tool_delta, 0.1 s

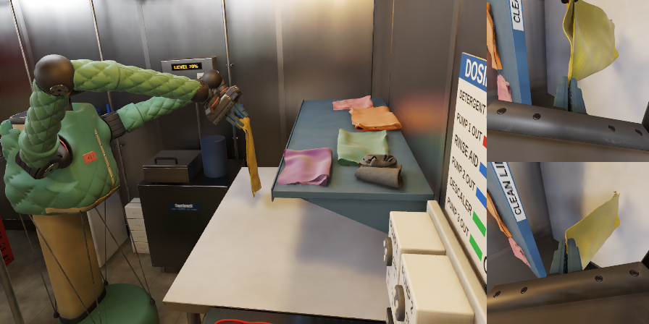R -43 395 1504, 71 70 3, -70 71 -3, 3. L -24 389 1632, 62 71 -34, -63 70 33, 3. Base. Camera 1646, -3 34 94, 100 8 0

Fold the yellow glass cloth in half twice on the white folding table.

R493519482498499501497 L506519480499501499503 B500500500
